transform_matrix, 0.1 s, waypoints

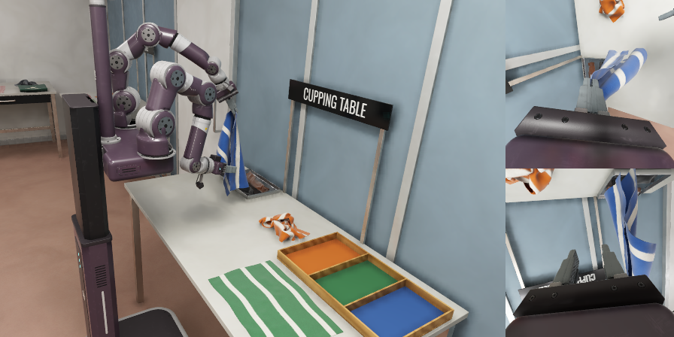R 408 -85 291, 91 27 -31, -29 96 -2, 44. L 499 48 506, 50 0 -87, -84 26 -48, 3. Base. Camera -340 -1425 885, 51 78 -36, 85 -52 6
right matrix: -0.293 -0.293 0.910 0.408 -0.106 0.956 0.274 -0.085 -0.950 -0.016 -0.312 0.291; gripper: 0.044
left matrix: -0.225 -0.838 0.498 0.499 -0.966 0.258 -0.003 0.048 -0.126 -0.482 -0.867 0.506; gripper: 0.003
base: 0.000 0.000 0.000

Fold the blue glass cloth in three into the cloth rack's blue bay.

right matrix: -0.294 -0.295 0.909 0.408 -0.108 0.955 0.275 -0.085 -0.950 -0.017 -0.312 0.291
left matrix: -0.232 -0.835 0.499 0.498 -0.965 0.263 -0.007 0.048 -0.126 -0.483 -0.867 0.506
base: 0.000 -0.001 0.000
